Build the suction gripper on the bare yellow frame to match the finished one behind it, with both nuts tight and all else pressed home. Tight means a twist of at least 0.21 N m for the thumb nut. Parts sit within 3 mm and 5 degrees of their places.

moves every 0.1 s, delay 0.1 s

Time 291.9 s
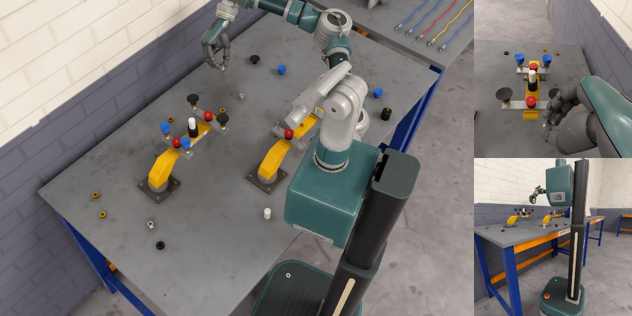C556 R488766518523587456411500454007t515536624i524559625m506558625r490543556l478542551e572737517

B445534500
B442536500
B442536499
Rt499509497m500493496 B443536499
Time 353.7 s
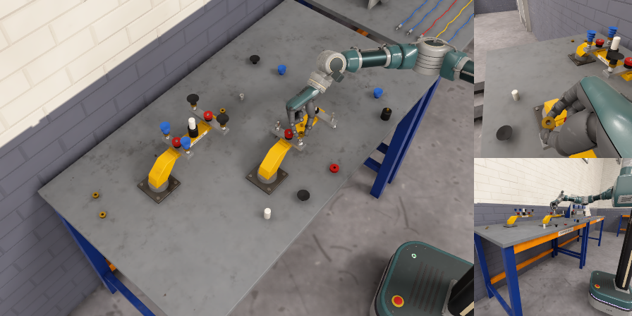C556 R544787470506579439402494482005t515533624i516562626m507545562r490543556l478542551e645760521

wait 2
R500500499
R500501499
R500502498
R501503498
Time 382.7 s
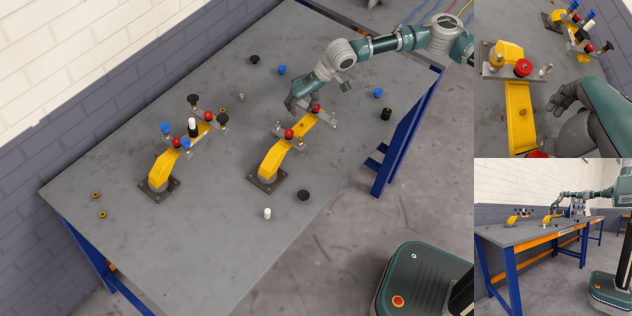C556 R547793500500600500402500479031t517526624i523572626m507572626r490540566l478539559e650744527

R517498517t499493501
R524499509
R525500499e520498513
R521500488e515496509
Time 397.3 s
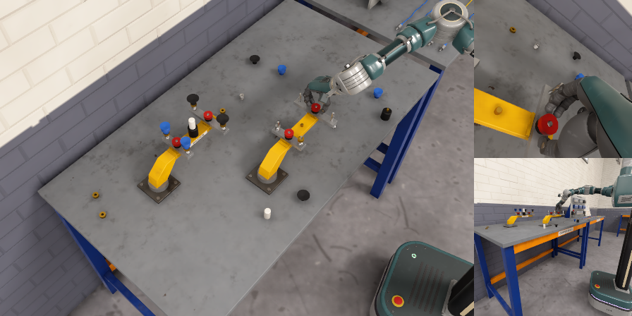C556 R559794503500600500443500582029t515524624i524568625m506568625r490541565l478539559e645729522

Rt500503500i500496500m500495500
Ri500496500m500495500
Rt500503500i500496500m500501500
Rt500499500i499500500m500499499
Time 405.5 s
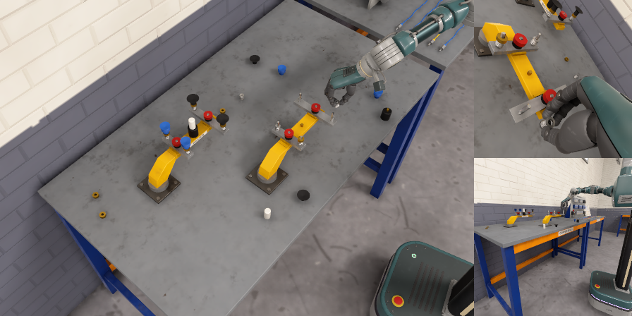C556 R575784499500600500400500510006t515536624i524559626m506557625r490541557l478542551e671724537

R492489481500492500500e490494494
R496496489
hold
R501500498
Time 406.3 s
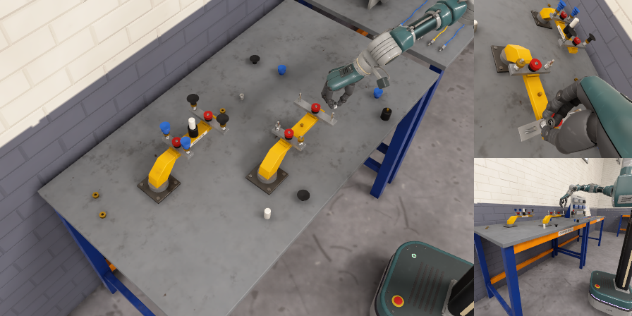C556 R571778492500600500400500496006t515536624i524559626m506557625r490542556l478542551e668722534

R501510499498500502500t500511497r499501500
R502510499498500502500
R502509499
R501506499499500501500
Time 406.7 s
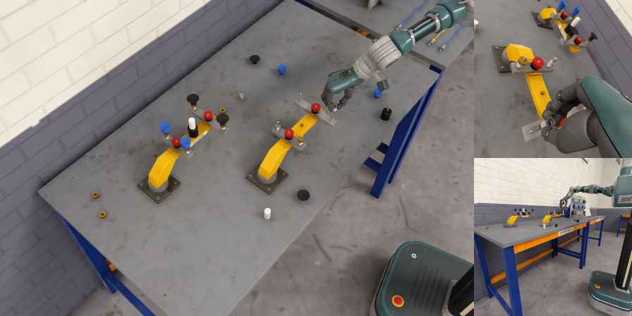C556 R572782492498600497400498496006t515536625i524558626m506557625r490543556l478542551e669724535

R500503499
hold
hold
hold
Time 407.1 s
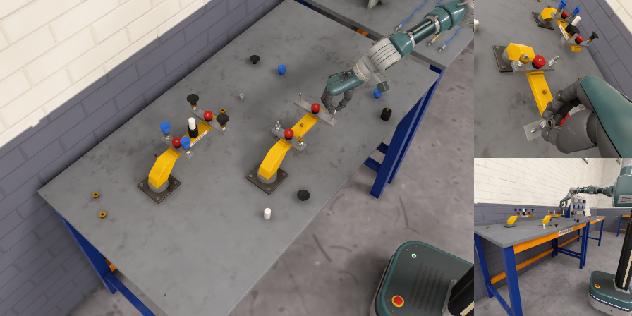C556 R572784492497600496400497496006t514536625i524558626m506557625r490543556l478542551e669726536

hold
R501500498
R501501498
R501503498
R500503499
R500503499
hold
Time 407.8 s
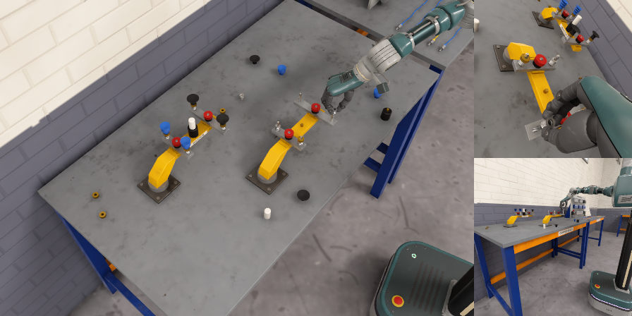C556 R572785492497600496400497496006t514536625i524558626m506557625r490543556l478542551e669726536

R501501498
hold
hold
R500504499
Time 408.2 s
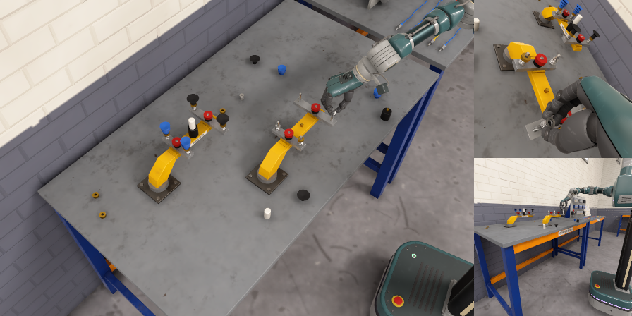C556 R572786492497600496400497496006t514536625i524558626m506557625r490543556l478542551e669726536

R500509499
R501511498
R501511498
R501511498
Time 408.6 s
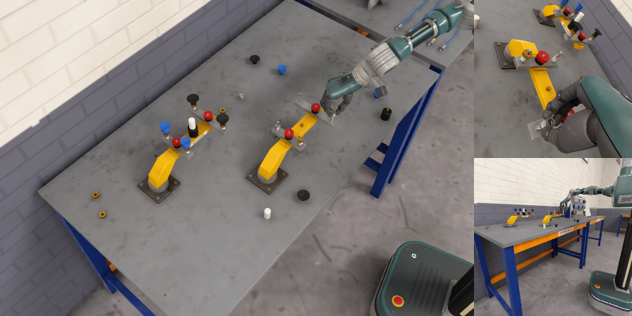C556 R572789492497600496400497496006t514536625i524558626m506557625r490543556l478542551e668729536

R501511499e499503500
R500508498
R500506498
hold
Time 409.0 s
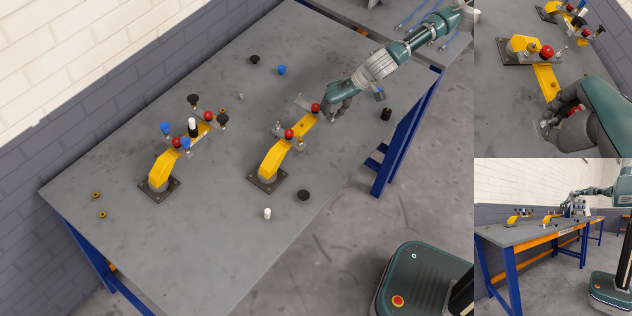C556 R572794492497600496400497496006t514536625i524558626m506557625r490543556l478542551e668730536

R501501499
hold
hold
Rt500508497i499494498m500496498
R500500499500499500500t500503499i500498499m500499499
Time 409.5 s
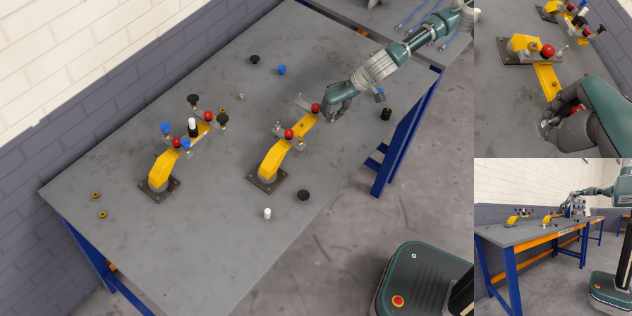C556 R572794492497600496400497496006t514536625i524558626m506557625r490543556l478542551e668730536

Rt500499500i500501500m500501500
Rt500499500i500502500
Rt500498500i499502500m500502500
R501499498t500498500i500502500m500503500
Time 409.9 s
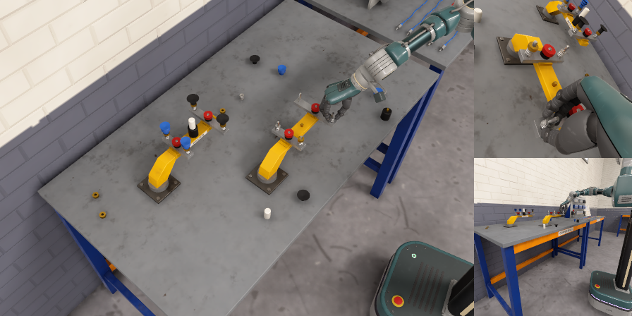C556 R572794492497600496400497495010t514534625i524560626m506558625r490543556l478542551e668730536

R501493498t500495500i500505500m500506500r500499501l500499501
R501484499t500490500i500510500m500510500r500498504l500500503
R501473499t501486500i500513500m500514500r500499503l500499503
R505467500500498500500r500499507l501498506
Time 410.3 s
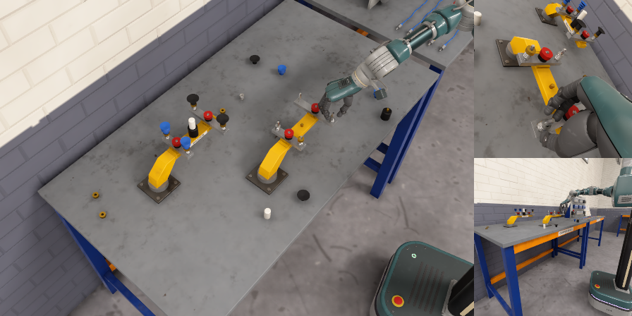C556 R572788492497600496400497496031t514524625i524571626m506569625r490541559l478541554e669728536

R519472507500493500500
R534483516501487499500l500500503e538499513
R543499521501483499500r500500502l500500502e545508515
R544512520501480499500e545518514
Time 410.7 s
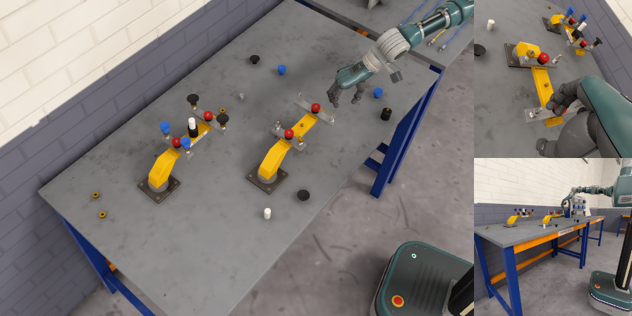C556 R582780497497600497402497483042t515518625i524575626m506575625r490541565l478540558e678726539

R543521519501478499500r500500501e543522511
R541524519501477499500e541521508
R540525518501477499500
R540526518502477500500
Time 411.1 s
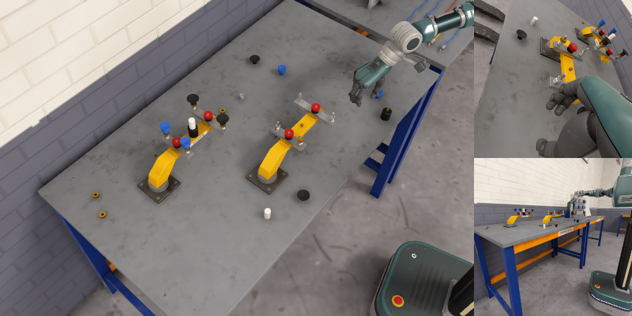C556 R602790507499600498414498449042t515518625i524575626m506575625r490540566l478539559e700736544

R540527518502478500500
R540526518501480499500
R536523516501484499500
R530520514501487500500
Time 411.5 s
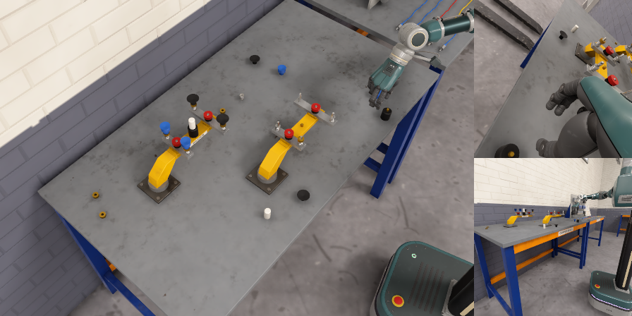C556 R617800514500600499430499428042t515518625i524575626m506575625r490540566l478539559e710741544

R523515510501491500500
R516510507501495500500
R508505503
hold
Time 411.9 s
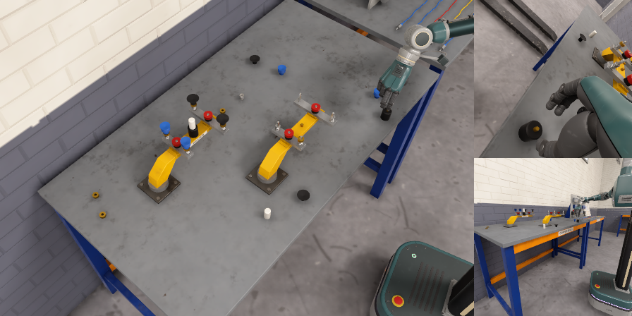C556 R626806518499600500439500421042t515518625i524575626m506575625r490540566l478539559e718744543

R500500499500500499500
hold
hold
R499507497
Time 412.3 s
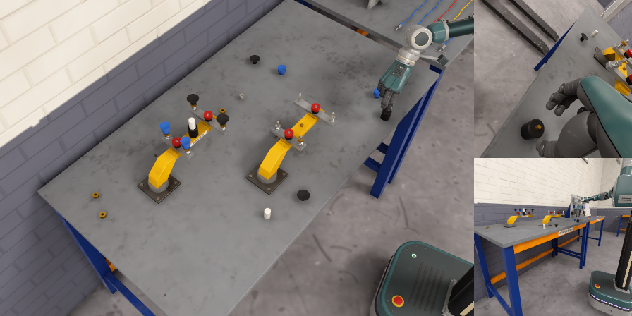C556 R626806518500600500439500421042t515518625i524575626m506575625r490540566l478539559e717744543

R497515496
R498520497
R499520499
R500518499
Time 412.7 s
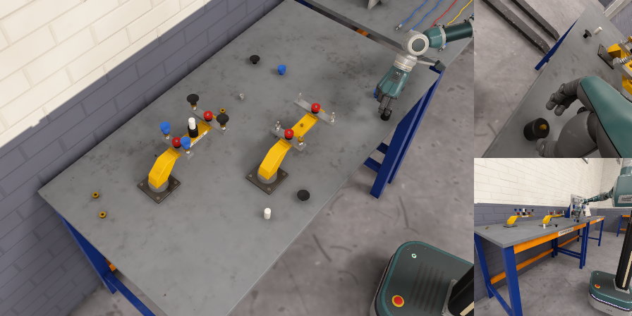C556 R625813518500600500439500421042t515518625i524575626m506575625r490540566l478539559e716745543

R500516498e497501501
R501512498
R500508499
R501504499
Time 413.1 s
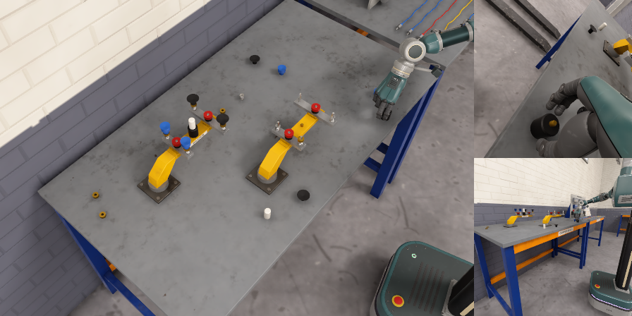C556 R625819518500600500439500421042t515518625i524575626m506575625r490540566l478539559e714746544

hold
hold
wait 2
Rt500504500i500496500m501497500
R500499499500499500500t500506500i500493500m501495500
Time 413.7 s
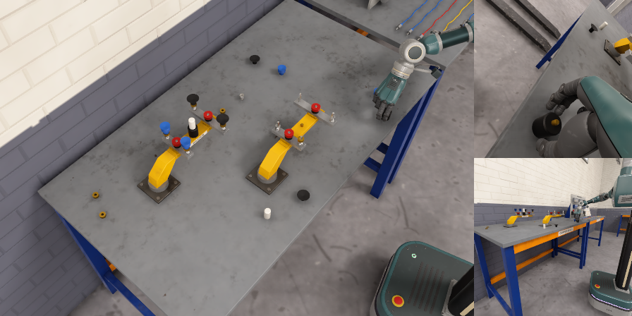C556 R625820518500600500439500421041t515519625i524575626m506575625r490540566l478539559e714746544

Rt500506500m500495500
Rt500505500i500493500m500495500
Rt500505500i500493500m500495500
Rt500502500i500493500m500495500
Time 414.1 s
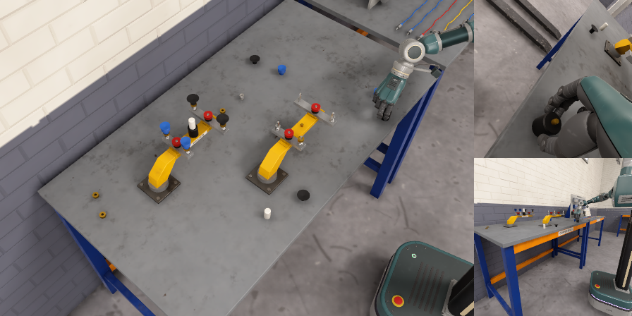C556 R625820518500600500439500420028t515525625i524567626m506568625r490540566l478539559e714746544

Rt500500499i500499499m500495500
Rt500505499i499496499m500499500
R500499499t501512498i499494498m500499499r500500499l501500499
R500492498t501516497i499492498m500497498r500500497l501500497
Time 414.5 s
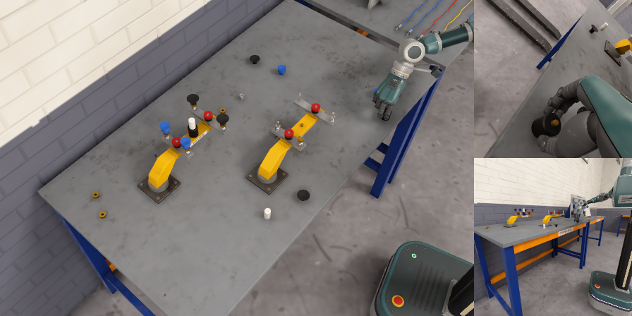C556 R625820518500600500439500420026t515525625i524565626m507566625r490540566l478539559e714746544

R498483498t501512497i499493498
R488475497500502500500r500500497l501500497
R476471494500505500500i499492498r500500497
R463468493500507500500l501501498
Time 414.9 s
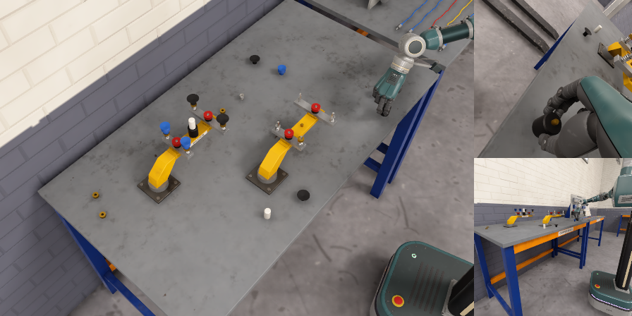C556 R620811517500600500437500423025t515525624i524565626m507566625r490540562l479539556e711745544

R457467492500509500500r500500497l500500498
R454467491500510500500e464484500
R455467491501511500500t502511498r500501497l500500498
R455467491501512500500
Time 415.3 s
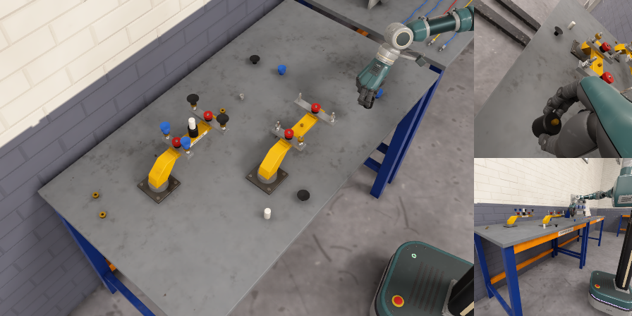C556 R603799515500600500428500431025t515525624i525565626m507566625r490540559l479539554e700741545

R454467491500513501500
R454469490500514501500t502513497i498492498r500501498l500501499
R453471488500513501500m499496499e460479488
R452476483501513501500t502515496i498491497m499495498r500501499l500501499e458481485
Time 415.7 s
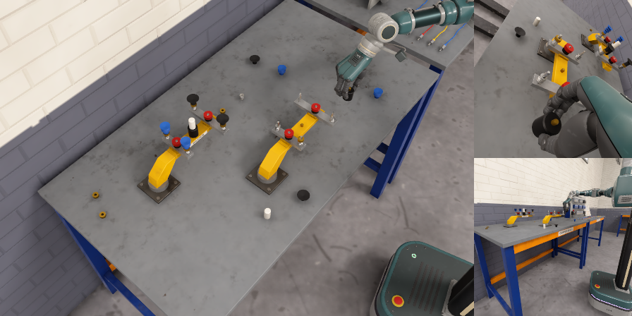C556 R583786511500600500416500446025t515525625i524565626m507566625r490542557l478540552e684734542

R452482478501512500500r500502499l500501499e455484481
R453491471500511500500e456487478
R455498468500511501500
R461504467501509501500
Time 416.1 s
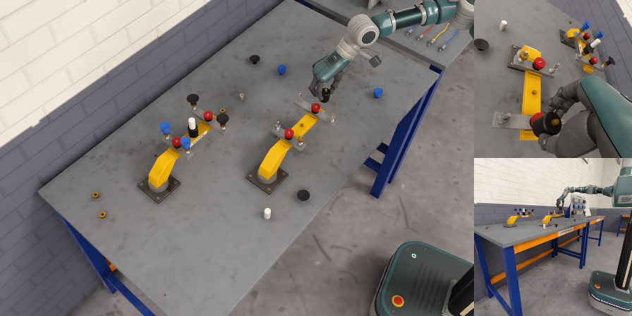C556 R560780500501600500407500463025t515526624i524565626m506566625r490543555l478542551e660725531

R468507469501507501500
R477507476500505501500
R485505484
R493502491500501500500
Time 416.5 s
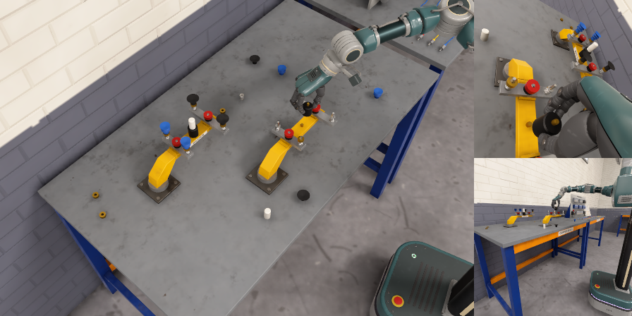C556 R549782491500600500405500470025t515526624i524565626m506566625r490543555l478542551e649725524

hold
R500500498
hold
R501501499
R500507499
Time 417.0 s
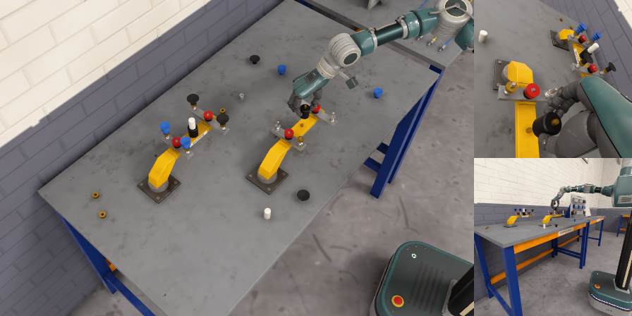C556 R548782490500600500404500470025t515526624i524565626m506566625r490543555l478542551e648725523

R500514498500500501500e498505500
R499517498
R499516498499500500500
R500514498
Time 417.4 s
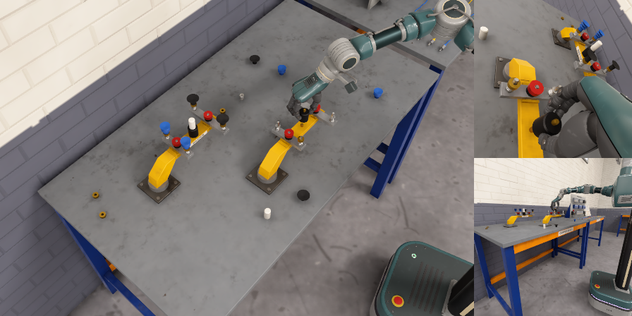C556 R547788490500600500405500470025t515526624i524565626m506566625r490543555l478542551e647728523

R500509498
R501504498
hold
hold
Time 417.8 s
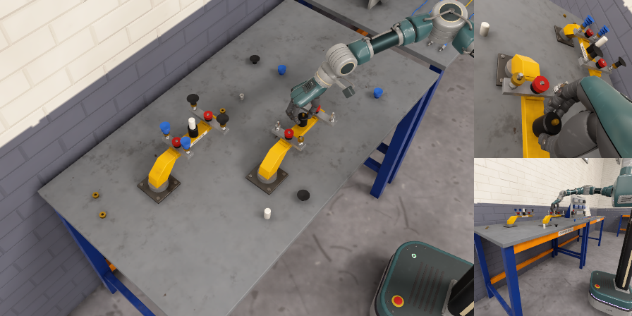C556 R547792490500600499405500470025t515526624i524565626m506566625r490543555l478542551e647729523

hold
R500500499
R500501498
R501502498
R501502498
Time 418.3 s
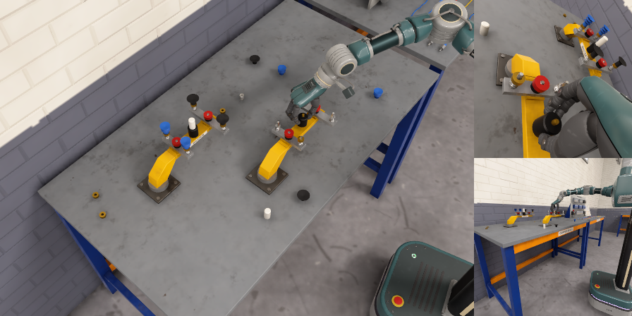C556 R547792490500600499405500470025t515526624i524565626m506566625r490543555l478542551e647729523

R501503499
R500503498
Rt501514497
R501500498
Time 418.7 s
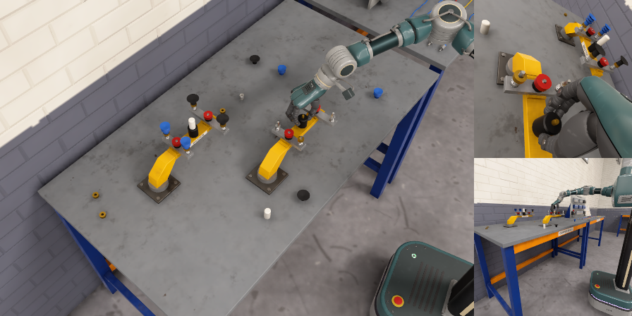C556 R547794490500600499405500470025t515526624i524565626m506566625r490543555l478542551e647730523

hold
hold
R500500499t501518495i498489497m500494498r499500501
R500501499t503529490i498484495m500489495r499499501l501500501
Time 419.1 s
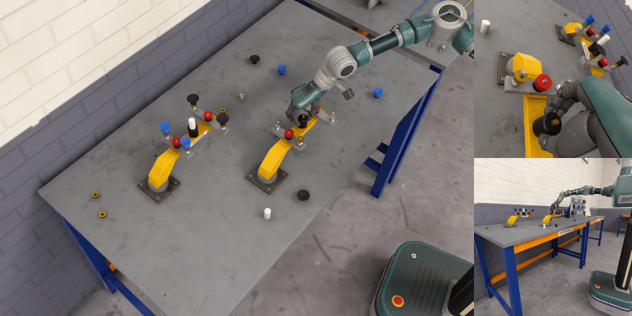C556 R547794490500600499405500470025t514526625i524565626m506565625r490543556l478542551e647730523

R501502498t504535487i497481494m500486494
R501503498t504535486
R500505499t503527491i497484495m500489496r500501499l500500499
R500508499t503525492i498485495m500490496
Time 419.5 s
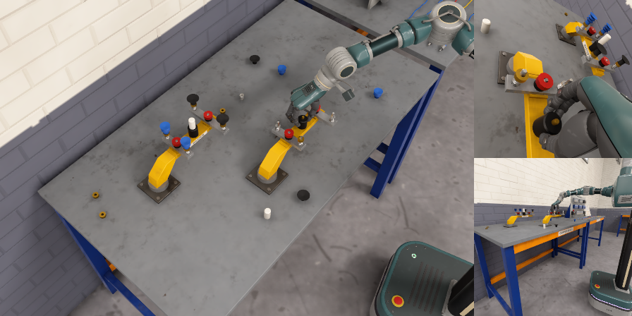C556 R547795490500600499404499470023t514527624i524565626m506565624r489543556l478542551e647731523

R501511499500500500500t504528490i498484495m499489496
R501514499t504532488i497482494m499487495
R500514499t505535486i496481493m499486494
hold
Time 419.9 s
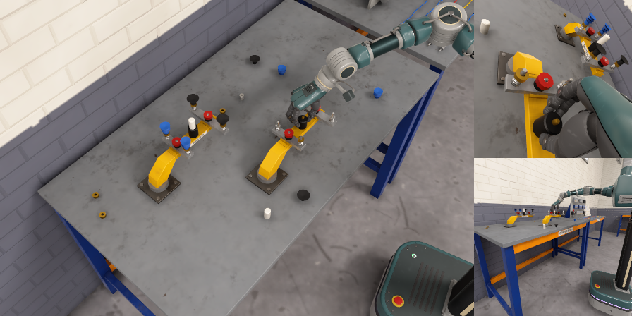C556 R547795490499600498404498471023t514526624i524564626m506565624r490543556l478542550e647732523

Ri497481493
Rt505535486
hold
R501507499e500500500
R501501499e501496500
R501498499
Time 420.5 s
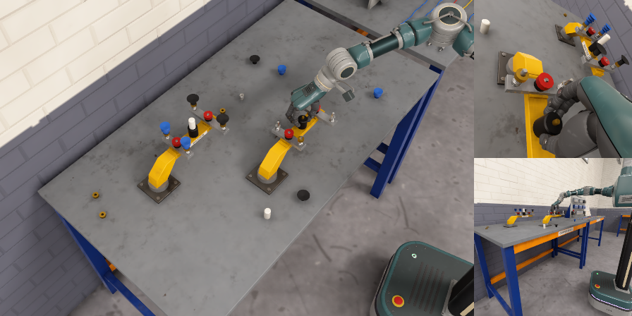C556 R547795489499600499404499470023t514526624i524564625m506565624r490543556l478542550e646731523

R501496499
R501496499
hold
hold
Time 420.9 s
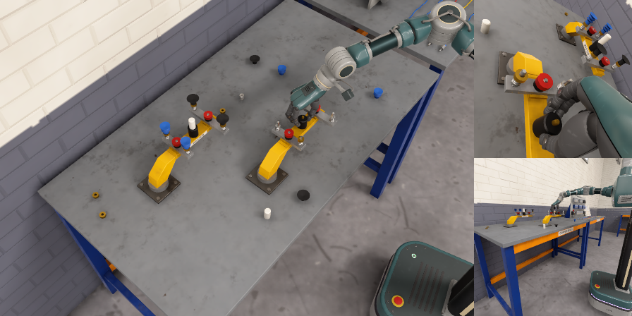C556 R547794490500600499405500470023t514526624i524564626m506565624r490543556l478542550e647730523

Rt504532488i497483494m500487495
Rt503525492i498486496m500490497
hold
R501497499t503521494i498488496m500492497
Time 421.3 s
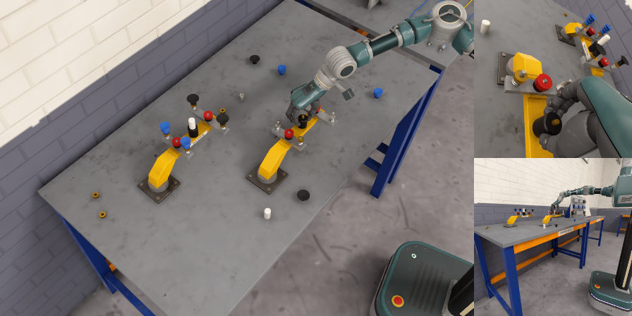C556 R547794490500600499405499470024t514526624i524565626m506565625r490543556l478542550e647730523

R501495498t503518495i498489497m500493497
R501491498t502516496i498490497m500494497
R501488498t502515497i499491498m500495498
R500484499t502514497
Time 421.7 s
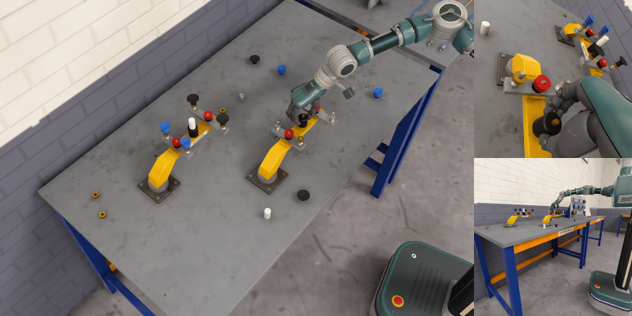C556 R547791490500600499404499470024t514526624i524565626m506565625r490543556l478542550e647729523

R500481499t502513497i499492498m500496499
R501481499
R501483498t502512497
R501488498
